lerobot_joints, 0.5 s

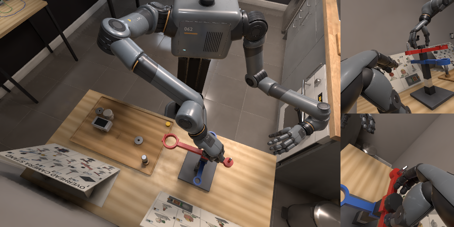R joints 103 47 -102 101 96 -30 14, 600 45 290, 3 -1 -100, 50 87 1, 54, tips 17 11 123, 27 82 124, 6 82 125, -13 40 66. L joints 7 19 39 95 93 -96 -43, 494 354 209, 15 -73 -67, -68 41 -61, 96, tips 17 13 122, 29 -106 123, 6 -107 125, -18 -107 121. Torso joints 747. Base. Camera 842 -93 976, -51 -3 -86, -8 100 1
{"right_j1.pos": 102.8, "right_j2.pos": 47.3, "right_j3.pos": -102.1, "right_j4.pos": 100.7, "right_j5.pos": 95.6, "right_j6.pos": -29.9, "right_j7.pos": 14.2, "right_grip.pos": 56, "right_thumb_x.pos": 17.1, "right_thumb_y.pos": 11.5, "right_thumb_z.pos": 123.4, "right_index_x.pos": 26.7, "right_index_y.pos": 81.7, "right_index_z.pos": 124.4, "right_middle_x.pos": 5.6, "right_middle_y.pos": 81.5, "right_middle_z.pos": 124.8, "right_ring_x.pos": -13.1, "right_ring_y.pos": 40.0, "right_ring_z.pos": 66.4, "left_j1.pos": 6.7, "left_j2.pos": 18.9, "left_j3.pos": 38.8, "left_j4.pos": 94.7, "left_j5.pos": 93.3, "left_j6.pos": -96.2, "left_j7.pos": -43.0, "left_grip.pos": 100, "left_thumb_x.pos": 16.9, "left_thumb_y.pos": 12.7, "left_thumb_z.pos": 121.9, "left_index_x.pos": 29.1, "left_index_y.pos": -106.0, "left_index_z.pos": 123.5, "left_middle_x.pos": 5.6, "left_middle_y.pos": -106.9, "left_middle_z.pos": 124.6, "left_ring_x.pos": -18.0, "left_ring_y.pos": -107.0, "left_ring_z.pos": 121.0, "t1.pos": 747.2, "forward.pos": 0.0, "left.pos": 0.0, "turn_left.pos": 0.0}

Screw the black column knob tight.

{"right_j1.pos": 83.8, "right_j2.pos": 34.5, "right_j3.pos": -69.8, "right_j4.pos": 72.5, "right_j5.pos": 118.8, "right_j6.pos": -68.7, "right_j7.pos": -58.7, "right_grip.pos": 56, "right_thumb_x.pos": 17.3, "right_thumb_y.pos": 11.2, "right_thumb_z.pos": 123.4, "right_index_x.pos": 26.4, "right_index_y.pos": 81.7, "right_index_z.pos": 124.4, "right_middle_x.pos": 5.6, "right_middle_y.pos": 82.1, "right_middle_z.pos": 124.7, "right_ring_x.pos": -13.2, "right_ring_y.pos": 40.0, "right_ring_z.pos": 66.6, "left_j1.pos": 6.8, "left_j2.pos": 18.9, "left_j3.pos": 38.8, "left_j4.pos": 94.3, "left_j5.pos": 93.4, "left_j6.pos": -96.3, "left_j7.pos": -43.3, "left_grip.pos": 100, "left_thumb_x.pos": 16.8, "left_thumb_y.pos": 12.7, "left_thumb_z.pos": 122.0, "left_index_x.pos": 29.1, "left_index_y.pos": -106.0, "left_index_z.pos": 123.5, "left_middle_x.pos": 5.6, "left_middle_y.pos": -106.9, "left_middle_z.pos": 124.6, "left_ring_x.pos": -18.0, "left_ring_y.pos": -107.0, "left_ring_z.pos": 121.0, "t1.pos": 748.0, "forward.pos": -0.1, "left.pos": -0.1, "turn_left.pos": 0.0}
